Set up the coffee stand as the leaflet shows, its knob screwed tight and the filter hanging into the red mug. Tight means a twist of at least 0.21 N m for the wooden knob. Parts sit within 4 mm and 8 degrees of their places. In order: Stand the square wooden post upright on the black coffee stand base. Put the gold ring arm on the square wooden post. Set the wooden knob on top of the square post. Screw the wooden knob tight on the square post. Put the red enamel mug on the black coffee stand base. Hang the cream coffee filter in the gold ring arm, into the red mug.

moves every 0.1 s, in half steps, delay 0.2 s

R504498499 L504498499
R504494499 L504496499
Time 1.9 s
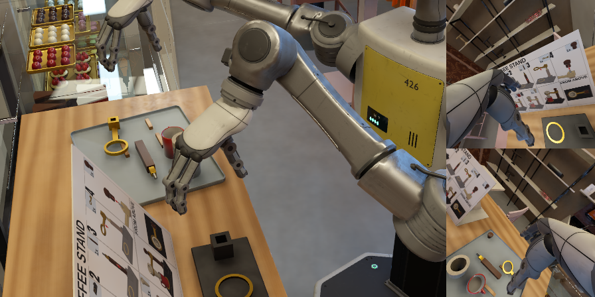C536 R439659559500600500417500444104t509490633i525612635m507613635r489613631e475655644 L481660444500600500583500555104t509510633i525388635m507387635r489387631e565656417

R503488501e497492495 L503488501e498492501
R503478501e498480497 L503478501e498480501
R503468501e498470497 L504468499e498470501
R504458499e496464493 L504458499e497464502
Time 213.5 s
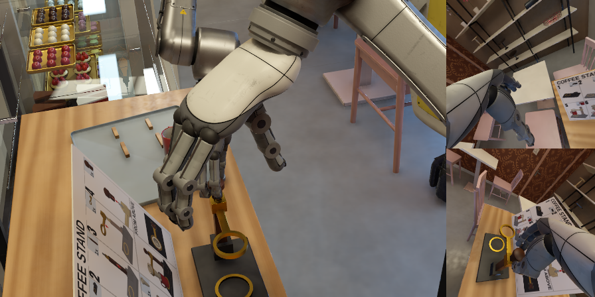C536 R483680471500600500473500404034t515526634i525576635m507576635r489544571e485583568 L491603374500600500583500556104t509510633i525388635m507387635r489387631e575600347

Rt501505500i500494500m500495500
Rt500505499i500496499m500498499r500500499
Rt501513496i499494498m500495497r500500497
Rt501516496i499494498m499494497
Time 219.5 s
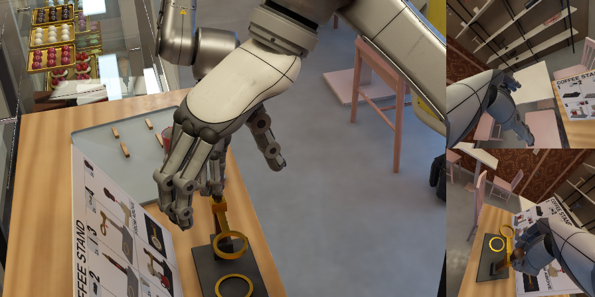C536 R483680471500600500473500404023t515531634i525570635m507571635r489543570e485583568 L491603375500600500583500556104t509510633i525388635m507387635r489387631e575600347

Rt501515496i499493498m499493498r500500497
Rt501516496i499492498m499492498r500500497
Rt501516496r500500497
Rt501516495r500501497
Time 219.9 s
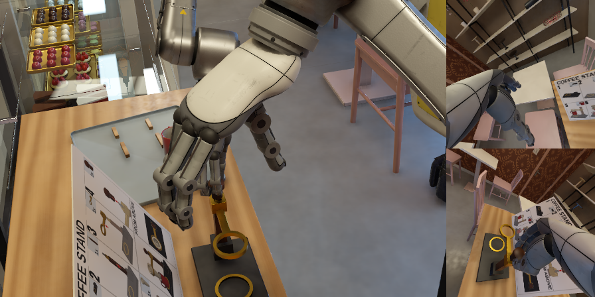C536 R483680471500600500473500404022t515531634i525569635m506570635r489543566e485583568 L491603375500600500583500556104t509510633i525388635m507387635r489387631e575600347

Rt500508498i500496499m500496499r500500499
Rt500500499i500501500m500500499r500500502
Rt500499500m500501500
Ri500501500m500501500
Ri500501500m500501500
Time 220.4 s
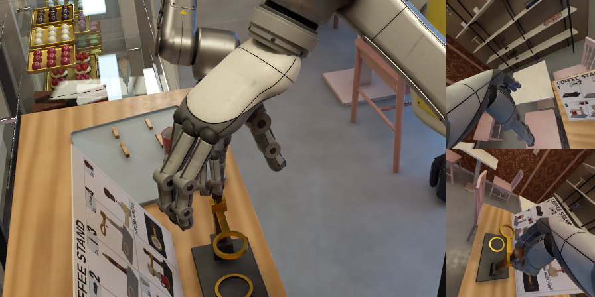C536 R483680471500600500473500404024t515530634i526570635m506570635r489544565e485583568 L491603374500600500583500556104t509510633i525388635m507387635r489387631e575600347

Rt500499500i500502500m500502500
Rt499496500i500505500m500505500
Rt499495500i500505500r500500502
Rt499497500r500500504
Ri500502500
Rm501501500
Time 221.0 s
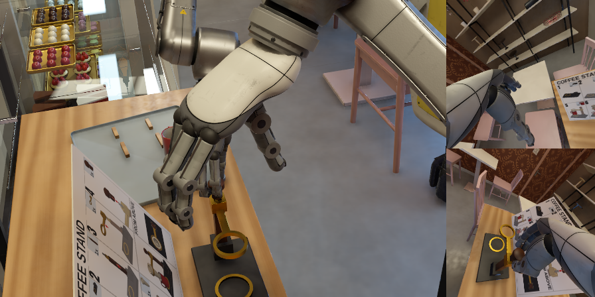C536 R483680471500600500473500404034t514525634i526575635m506575635r489544568e485583568 L491603374500600500583500556104t509510633i525388635m507387635r489387631e575600347

Rr500500501
hold
Rr500500501
Rt501504500i500497500m500497500
Rt501505500i500495500m500495500
Rt501505500
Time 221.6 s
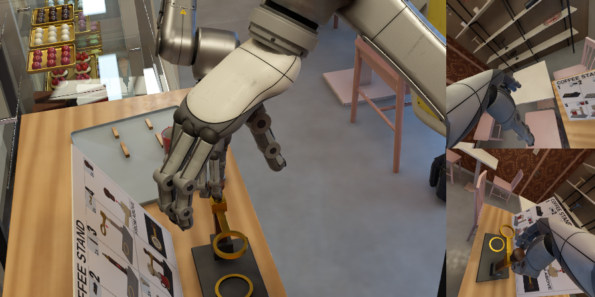C536 R483680471500600500473500404036t514525634i526576635m507577635r489544571e485583568 L491603375500600500583500556104t509510633i525388635m507387635r489387631e575600347

Rt501504500i500495500m500495500
Rt500501500i500499500m500499500
Rt501509498i499497499m499497499r500500498
Rt501517495i499494498m499493497r500500497
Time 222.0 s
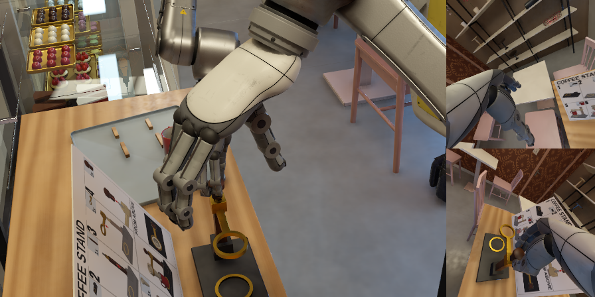C536 R483680471500600500473500404026t515529634i526570635m507571635r489544571e485583568 L491603375500600500583500556104t509510633i525388635m507387635r489387631e575600347

Rt502520493i499492497m499491496r500500497
Rt501515495i499494498m500493497r500500497
Rt501515496i499493498m500492497r500500497
Rt501515497m500493498r500500497
Rt501515496r500500497
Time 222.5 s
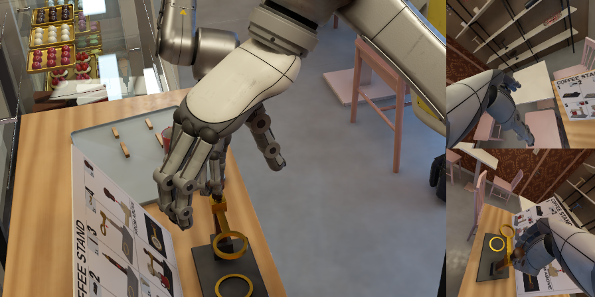C536 R483680471500600500473500404022t516532633i525570635m506570634r489544567e485583568 L491603375500600500583500556104t509510633i525388635m507387635r489387631e575600347

Rt501515496r500501497
Rt500508498i500496499m500496499r500500499
Rt500500499i500499500m500500499r500500502
Rt500499500i500501500
Rm500501500
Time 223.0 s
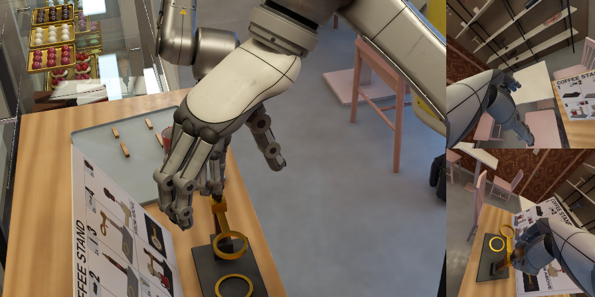C536 R483680471500600500473500404023t515531634i526569635m506570635r489544564e485583568 L491603375500600500583500556104t509510633i525388635m507387635r489387631e575600347

Rt500499500i500502500m500501500
Rm500502500
Rt500497500i500504500m500504500
Ri500502500
Ri500502500
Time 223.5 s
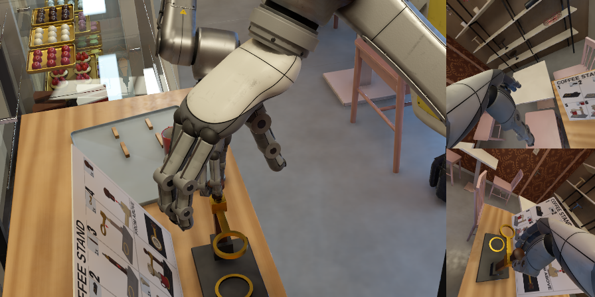C536 R483680471500600500473500404029t515528634i526572635m506573634r489544566e485583568 L491603374500600500583500556104t509510633i525388635m507387635r489387631e575600347

Rt500498500i500502500m500501500r500499503
Rm500501500r500499504
Rr500500504
Ri500501500
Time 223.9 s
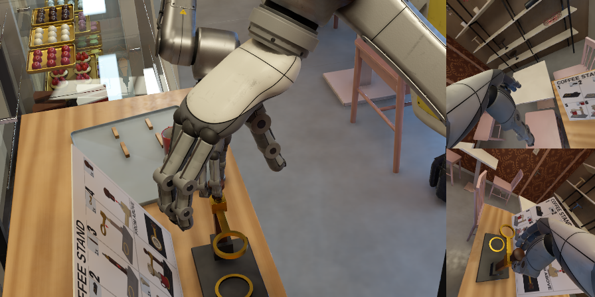C536 R483680471500600500473500404033t515526634i526575635m506575635r489543567e485583568 L491603374500600500583500556104t509510633i525388635m507387635r489387631e575600347

Rr500500502
Rt501503500i500498500m500498500
Rt501504500m500496500
Ri500497501m500496501
Rt501504501i500497501m500496501
Ri500496500m500496500
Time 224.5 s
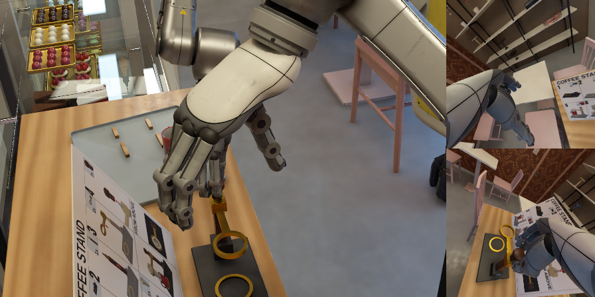C536 R483680471500600500473500404030t515528634i526574635m506573635r489543571e485583568 L491603374500600500583500556104t509510633i525388635m507387635r489387631e575600347

Rt500500499i500499500m500499500
Rt501508497i499496499m500496498r500500499
Rt501515495i499494498m500493497r500500497
Rt501519495i499492498m500491497
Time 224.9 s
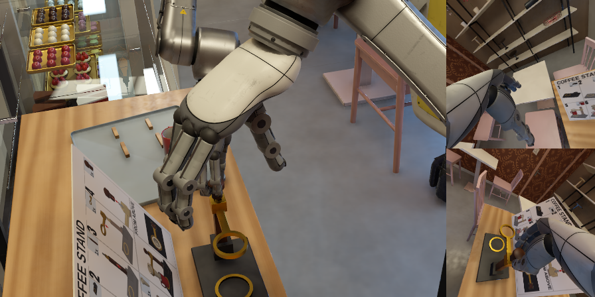C536 R483680471500600500473500404026t515529634i526571635m506571636r489543571e485583568 L491603375500600500583500556104t509510633i525388635m507387635r489387631e575600347

Rt501515496i499494498m500493497r500500497
Rt501514496r500500497
Rt501514496r500500497
Rt501514496r500500497
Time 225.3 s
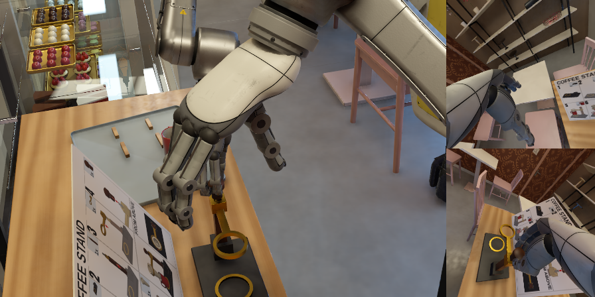C536 R483680471500600500473500404022t515531633i525569635m507570635r489543567e485583568 L491603375500600500583500556104t509510633i525388635m507387635r489387631e575600347

Rt500507498i500497499m500497499r500500499
Rt500501500i500500501m500500501r500500502
Rt500499500i500501500m500501500
hold
Rt500500499i500501499m500501499
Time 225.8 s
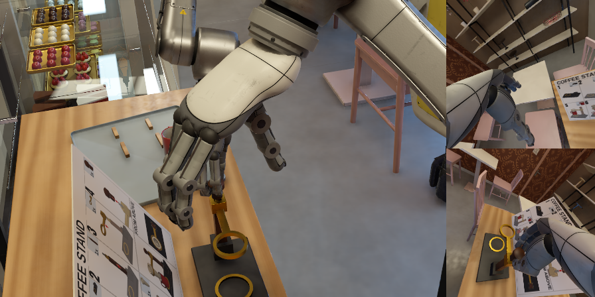C536 R483680471500600500473500404025t515529634i525570635m507571635r489543567e485583568 L491603375500600500583500556104t509510633i525388635m507387635r489387631e575600347

Rt500499500i500502500m500501500
Rt500497500i500504500m500504500
Rt499497500
hold
Ri500502500m500502500r500500502
Rr500500503
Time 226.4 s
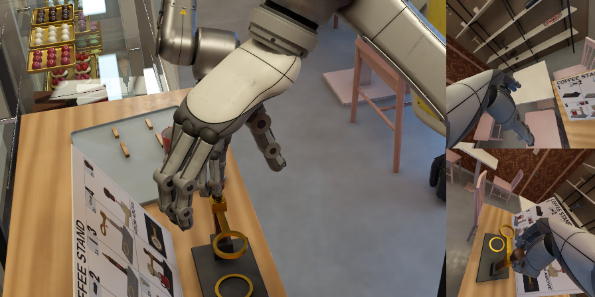C536 R483680471500600500473500404033t515526634i525574635m507575635r489543567e485583568 L491603374500600500583500556104t509510633i525388635m507387635r489387631e575600347

Rr500500503
Rt500499500
Rr500500501
Rt500502501i500498501m500497501
Rt500503501i500497501m500496501
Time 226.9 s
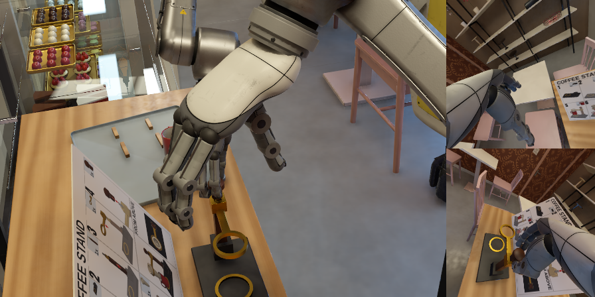C536 R483680471500600500473500404035t514525633i525576635m507576635r489543571e485583568 L491603374500600500583500556104t509510633i525388635m507387635r489387631e575600347

Ri500496500m500495500
Rt501505500i500494500m500495499
Rt500501499i500498499m500498499
Rt501508498i500496499m500496498r500500499
Rt501515496i499494498m500493497r500500497
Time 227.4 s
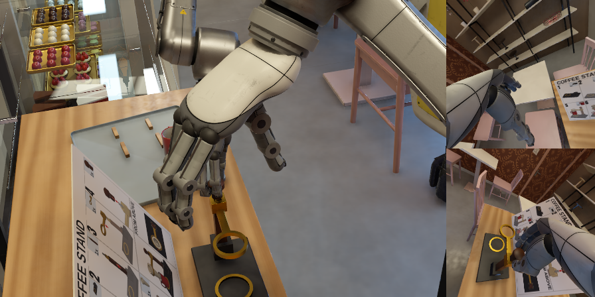C536 R483680471500600500473500404027t515529634i525571635m507571635r489543571e485583568 L491603375500600500583500556104t509510633i525388635m507387635r489387631e575600347

Rt501517495i499493498m500492497
Rt501516496r500500497
Rt501516495i499493498m500492497r500500497
Rt501516495r500500497
Rt501517495i499492498r500500497
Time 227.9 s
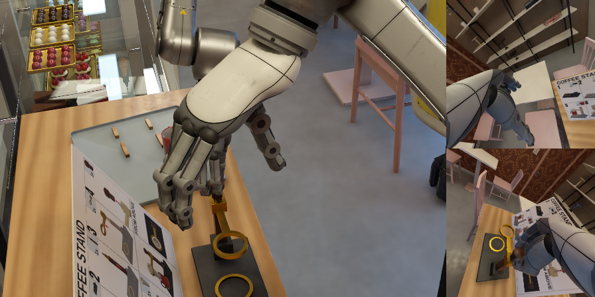C536 R483680471500600500473500404022t515531634i525569635m507570635r489543567e485583568 L491603375500600500583500556104t509510633i525388635m507387635r489387631e575600347

Rt501517495m499491497r500501497
Rt500509498i499496499m500496499r500500499
Rt500500499i500501500m501500500r500500502
Rt500499500m500501500
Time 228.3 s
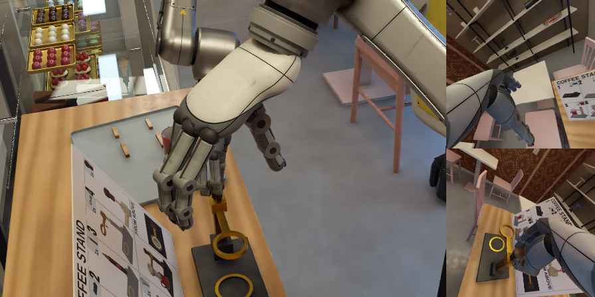C536 R483680471500600500473500404022t515531634i526569635m507570635r489544564e485583568 L491603375500600500583500556104t509510633i525388635m507387635r489387631e575600347

Ri500501500
Rt500500501i500501500m500501500
Rt500499500i500502500m500502500
Rt500497500i500504500m500504500
Rt500497499
Rr500500501
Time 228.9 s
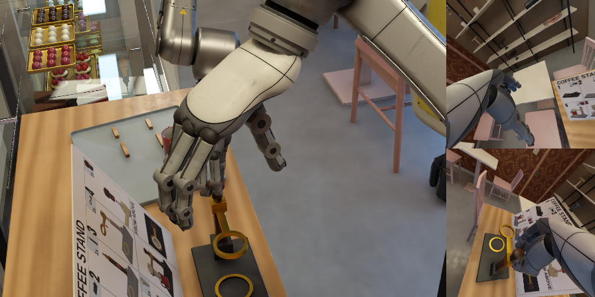C536 R483680471500600500473500404028t515528634i526572635m507572635r489544566e485583568 L491603374500600500583500556104t509510633i525388635m507387635r489387631e575600347

Rt500499500i500502500m500502500r500500503
Rr500500504
hold
Rt500499500i500501500r500500502
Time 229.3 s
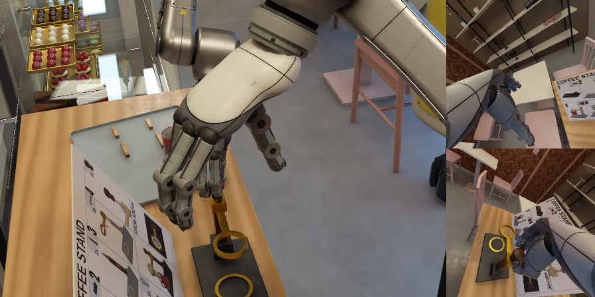C536 R483680471500600500473500404033t515526633i526575635m507575635r489543567e485583568 L491603374500600500583500556104t509510633i525388635m507387635r489387631e575600347

hold
Rt500502500i500498500m500497500r500500501
Rt501504500i500496500m500496500r500500501
Rm500496500
Ri500497500m500496500
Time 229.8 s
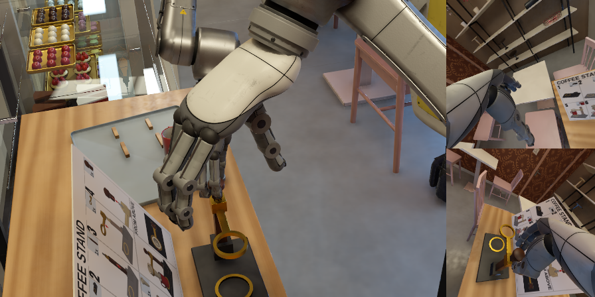C536 R483680471500600500473500404031t515527634i526574635m507574635r489543571e485583568 L491603374500600500583500556104t509510633i525388635m507387635r489387631e575600347

Rt500502500i500497500m500496500
Rt500503500i500497500
Rt500500501m500501500
Rt500505499m500497499r500500499
Rt501511497i499496499m500494498r500500497
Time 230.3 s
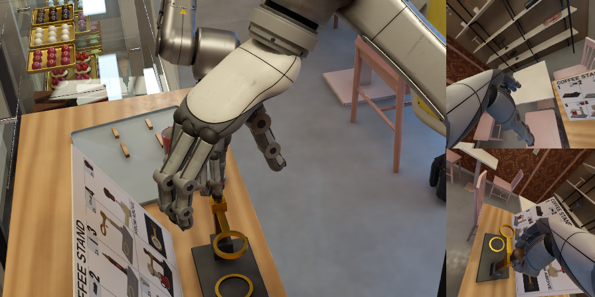C536 R483680471500600500473500404026t515529634i526570635m507571635r489543571e485583568 L491603374500600500583500556104t509510633i525388635m507387635r489387631e575600347

Rt501512497
Rt501513496i499495498m500493497r500500497
Rt501514496i499494498r500500497
Rt501515496i499493498m499491497r500500497
Rt501515496r500500497
Rt501515496r500501497
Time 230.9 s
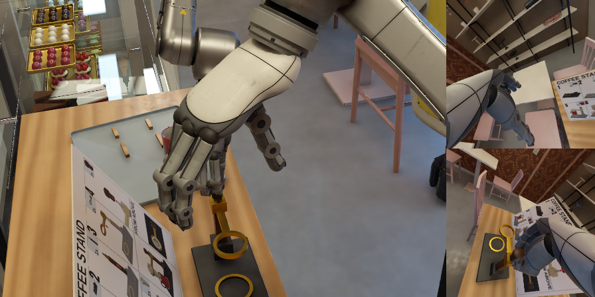C536 R483680471500600500473500404023t515531633i525569635m507570635r489544567e485583568 L491603375500600500583500556104t509510633i525388635m507387635r489387631e575600347

Rt500508498i500497499m500496499r500500499
Rt500501500i500501500m501500500r500500502
Rt500499500m501501500
Ri500501500m500501500
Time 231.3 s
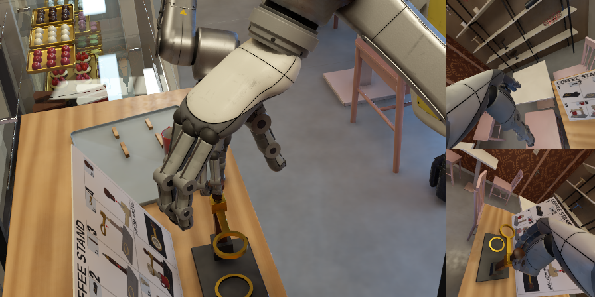C536 R483680471500600500473500404023t515530634i525569635m507570635r489544564e485583568 L491603374500600500583500556104t509510633i525388635m507387635r489387631e575600347

Rt500499500i500501500m500501500
Ri500502500m500502500
Rt500497500i500503500m500504500
hold
Ri500502500
Ri500502500m500502500r500500503
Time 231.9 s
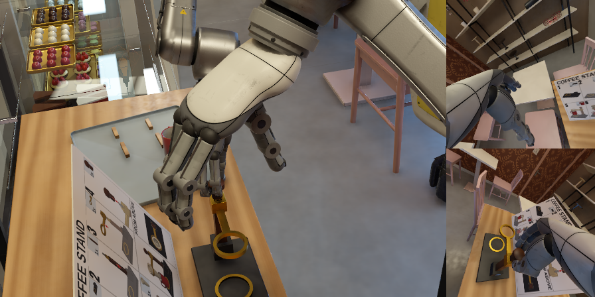C536 R483680471500600500473500404031t515526634i525573635m507574635r489544566e485583568 L491603374500600500583500556104t509510633i525388635m507387635r489387631e575600347

Rt500499500i500502500r500500504
Ri500502500
Ri500502501m500501500r500500502
hold
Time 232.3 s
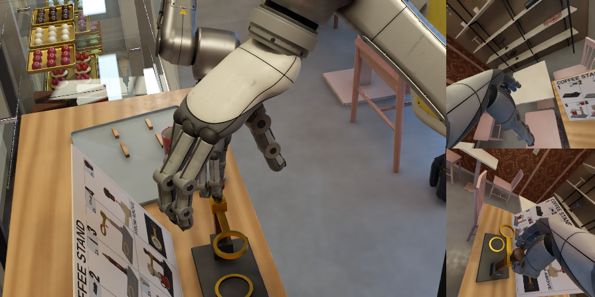C536 R483680471500600500473500404035t514525634i525576635m507576635r489544570e485583568 L491603374500600500583500556104t509510633i525388635m507387635r489387631e575600347

Rt500503500i500498500m500496500r500500501
Rt501504500i500494500m500495500
Rm500495500
Rt501503500i500495500m500495500
Rt500503501i500497500m500497500
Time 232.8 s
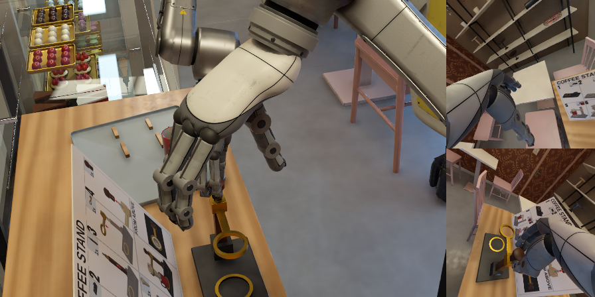C536 R483680471500600500473500404029t515528634i526573635m507572635r489544571e485583568 L491603374500600500583500556104t509510633i525388635m507387635r489387631e575600347

Rt500502499m500498499
Rt501510498i499495499m500495498r500500498
Rt501517494i499492497m499492496r500500497
Rt501517495i499492497r500500497
Rt501514497i499493498m500493498r500500497
Rt501514496i499492498m500493498r500500497
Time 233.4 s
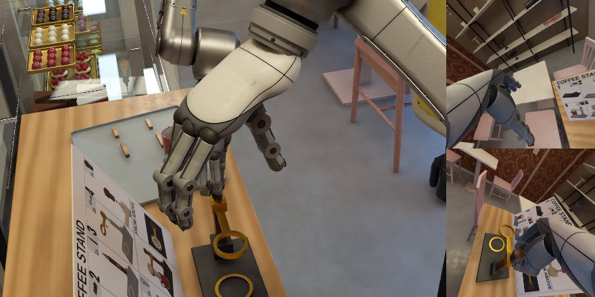C536 R483680471500600500473500404022t515531634i525569635m506569635r489544569e485583568 L491603374500600500583500556104t509510633i525388635m507387635r489387631e575600347

Rt501515496m500492498r500500497
Rt501514496m500493498r500500497
Rt500507498i499496499m500496499r500500499
Rt500501500i499500500m500501500r500500502
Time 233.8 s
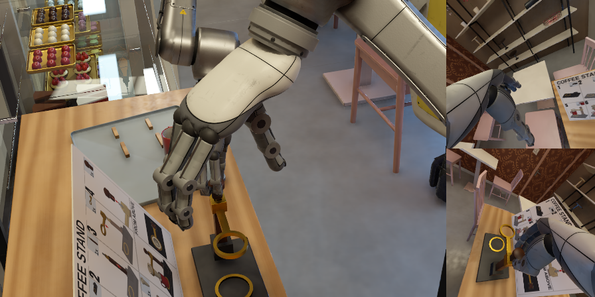C536 R483680471500600500473500404022t515531634i526568635m506569635r489544565e485583568 L491603375500600500583500556104t509510633i525388635m507387635r489387631e575600347

Rt500499500i500501500
Ri500501500m500501500
Ri500501500m500501500
Rt500499500i500502500m500502500
Rt499496500i500505500m500506500
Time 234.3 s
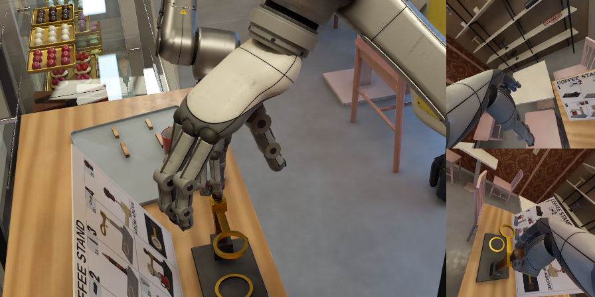C536 R483680471500600500473500404026t515529634i526570635m507571635r489544567e485583568 L491603374500600500583500556104t509510633i525388635m507387635r489387631e575600347

Rt499494500i500506500r500500502
Rt499496500r500500503
Rt500499500r500500504
Rt500501500
hold
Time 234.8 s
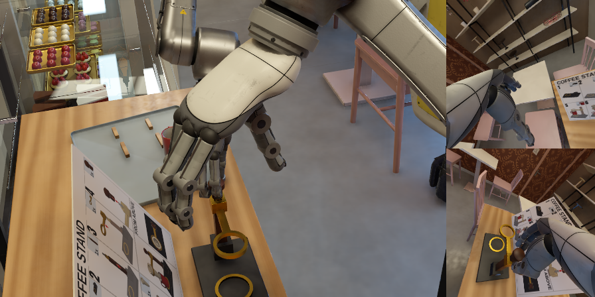C536 R483680471500600500473500404037t514524634i526576635m507576635r489544569e485583568 L491603374500600500583500556104t509510633i525388635m507387635r489387631e575600347

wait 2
Rt500503500i500496500m500496500
Rt501504500i500495500m500495500
Rt501504500i500495500m500495500
Rt501504500i500495500m500495500
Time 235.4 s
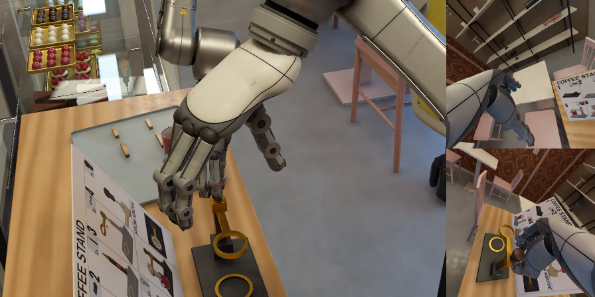C536 R483680471500600500473500404033t515526634i526575635m507575635r489544571e485583568 L491603374500600500583500556104t509510633i525388635m507387635r489387631e575600347

hold
Rt500499500i500499500m500499500
Rt500508498i499496499m500496498r500500499
Rt501518495i499492497m500492496r500500497
